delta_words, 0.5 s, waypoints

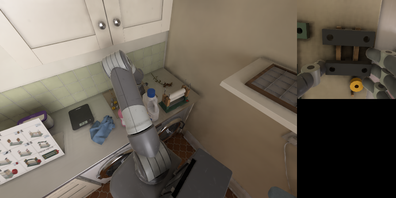R -87 823 705, 0 100 0, 58 0 -82, 74, tips 0 -47 175, 30 42 177, 0 51 178, -30 42 177. Base. Head -49 49. Camera 862, 0 76 65, 100 0 0

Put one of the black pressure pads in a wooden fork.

R up 25 close 15t500508500i500496500m500485499r500496500 B500500500 E501500
